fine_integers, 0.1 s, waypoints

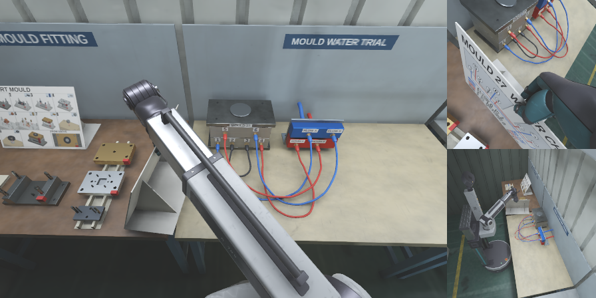R 540 412 265, 5 53 -84, 11 -84 -53, 0, tips 17 42 122, 21 55 121, 4 51 122, -11 47 118, -27 51 106. Base. Camera 33 175 822, 66 1 -75, 2 -100 0
53983,41189,26517,-25768,-1217,-1055,0,1655,4176,12154,2076,5451,12094,379,5116,12225,-1139,4746,11822,-2736,5137,10645,0,0,0

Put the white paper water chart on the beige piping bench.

50074,37100,31517,-24761,-4014,-254,0,2233,8358,9065,1884,2950,10894,513,3698,11387,-1144,4485,11744,-2724,5124,10684,-6,73,1
